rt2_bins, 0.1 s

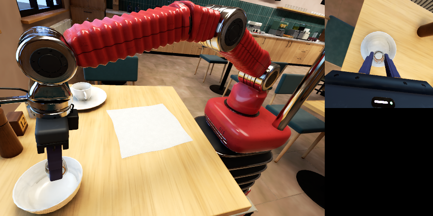R 784 252 97, 14 4 -99, 26 -96 0, 38. Camera 644 538 462, -29 -79 -54, -96 25 15

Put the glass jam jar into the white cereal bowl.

0 131 129 121 128 128 128 255
